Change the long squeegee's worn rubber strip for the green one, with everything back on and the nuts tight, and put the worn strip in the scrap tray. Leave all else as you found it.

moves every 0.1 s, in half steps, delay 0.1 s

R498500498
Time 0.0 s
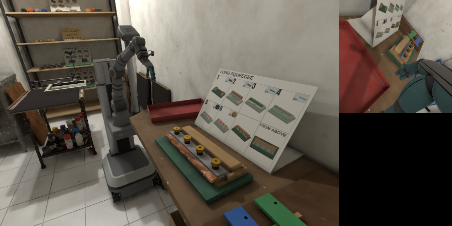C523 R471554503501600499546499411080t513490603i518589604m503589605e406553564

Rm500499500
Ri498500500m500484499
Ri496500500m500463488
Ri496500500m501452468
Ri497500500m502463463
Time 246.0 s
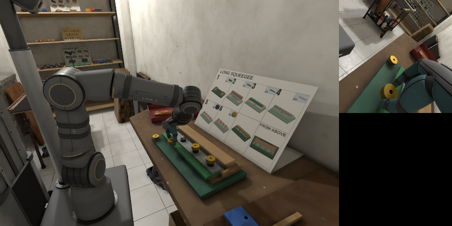C523 R498586392498600501457498590012t513522604i513555605m506537556e437526358

R563474537500508500500
R545498524
R525508510m500501498
R510508502
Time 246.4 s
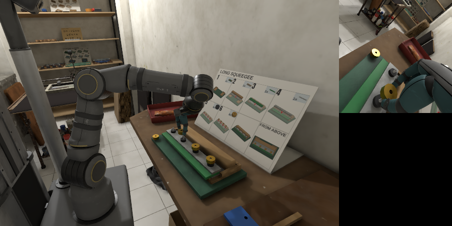C523 R507581398498600501461499592012t513521604i513555605m506537554e443529379

hold
hold
hold
R503502496
R505502495
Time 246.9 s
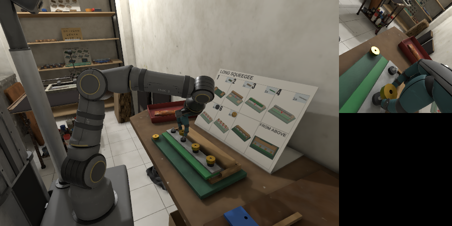C523 R507582398498600501461498592012t513521604i513555605m506538553e444530380

hold
hold
R500502498
R500506498
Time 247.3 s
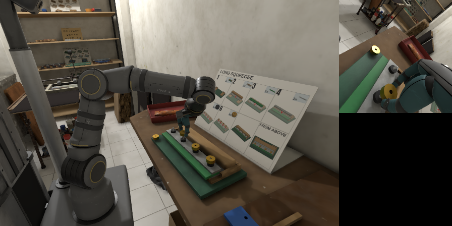C523 R508583397498600501461498592012t513521604i513555605m506538553e445530381

R500506498
R500506498
R500504498
hold
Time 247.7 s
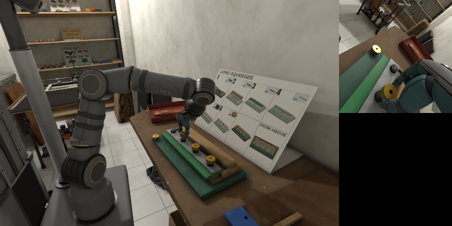C523 R508584397498600501461498592012t513521604i513555605m506538553e445530381

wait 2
R500506500
R500512500500504500500
R502510500500524500500e481492491
R502504498500546500500t502509498e463482465
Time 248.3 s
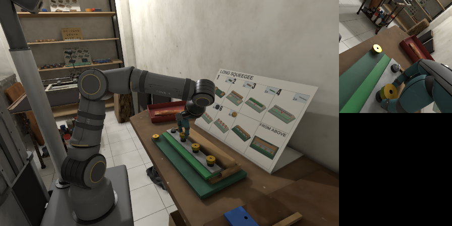C523 R508584397498600501461498592012t513521604i513555605m506538553e445530381

R501500496500558498500e449472420
R501504496500560502500e456474354
R501504496500556502500e471488320
R503502496500556500500
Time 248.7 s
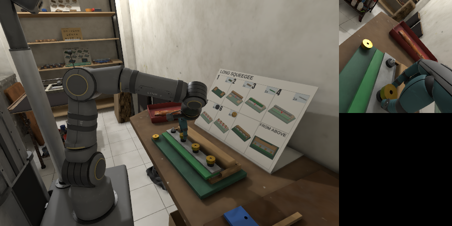C523 R507585397499600501488499599012t512521604i513555605m506538553e438526370

R503498496500562498500
R502496498501570496500
R500496498501558496500
R500496498500536498500
